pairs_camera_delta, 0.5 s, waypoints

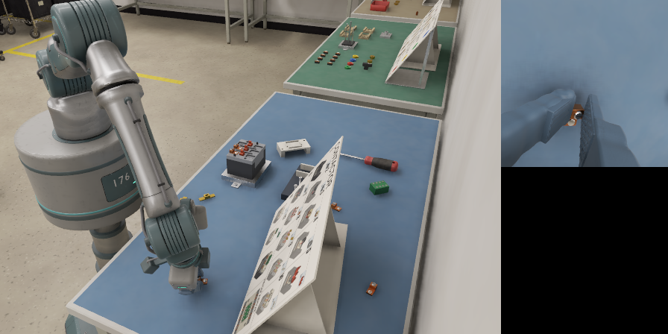R -122 241 893, 4 53 85, 2 -85 53, 12. Base. Camera 732, -2 -82 -57

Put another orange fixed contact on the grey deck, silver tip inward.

position x=+29 y=-75 z=+56 rotation rx=-0.8 ry=-29.7 rz=-20.7 grip=-4 | base forward=+0 left=+0 turn_left=+0.0
